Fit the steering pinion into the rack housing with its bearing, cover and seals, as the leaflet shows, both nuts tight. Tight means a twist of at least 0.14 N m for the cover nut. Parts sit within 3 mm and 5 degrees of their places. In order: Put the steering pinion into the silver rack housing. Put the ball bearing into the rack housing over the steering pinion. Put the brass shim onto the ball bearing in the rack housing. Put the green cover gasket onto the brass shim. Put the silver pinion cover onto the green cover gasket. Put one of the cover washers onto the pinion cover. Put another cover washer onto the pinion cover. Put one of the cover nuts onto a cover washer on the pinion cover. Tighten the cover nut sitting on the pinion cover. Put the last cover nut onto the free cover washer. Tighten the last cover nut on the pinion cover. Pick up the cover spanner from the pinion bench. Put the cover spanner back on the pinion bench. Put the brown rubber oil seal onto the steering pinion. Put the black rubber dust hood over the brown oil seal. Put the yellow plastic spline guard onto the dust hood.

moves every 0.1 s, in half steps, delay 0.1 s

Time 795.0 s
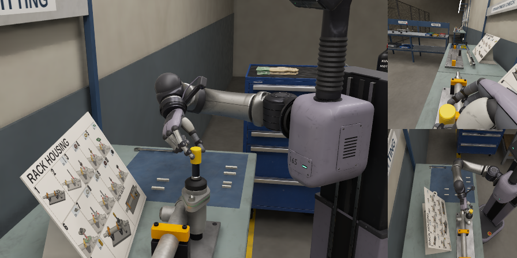C518 R500586464560572464450498413022t513515605i513563606m506536558r492535551e501584569

hold
Rm500500502
Rr500500501
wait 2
R500490498505502507500
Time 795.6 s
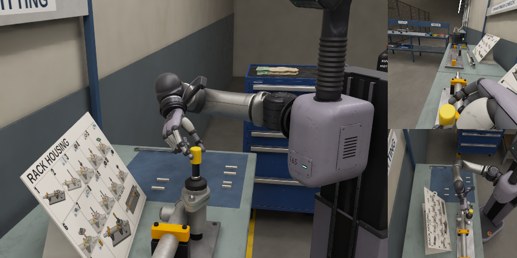C518 R500586464560572464450498413024t513514605i513565605m506536562r492534555e501584569

R498482500509504513500t500501500
R500472498514504519500t500507499i500494499m500500499r500500499
R504470496516506524500t500504500i500497500m499500500r500499500
R507472495518506524500t500505500i500496500r500500501
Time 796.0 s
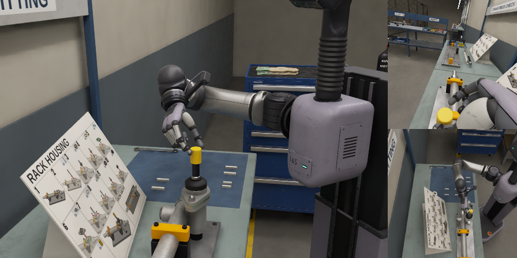C518 R500583464553578468449499414019t513517604i513562605m506536562r492534555e500581568

R506480497516506522500t500507501i500493501m500500501r500500501
R504488498513504517500t500511500i500490500
R504494498509502511500t500504500i500496500
R504500498t500505500i500494500
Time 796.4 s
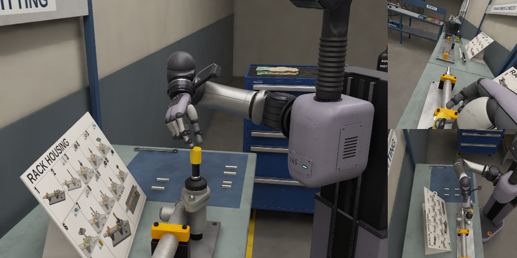C518 R500581464542587474446500416007t513525605i513554605m505536563r492534556e499575565

R504502498502500502500t500504500
R502506498t500505500i501495500
R502506498t500505499i501495499r500500499
Rt502515494i503484494m500500498r500500498
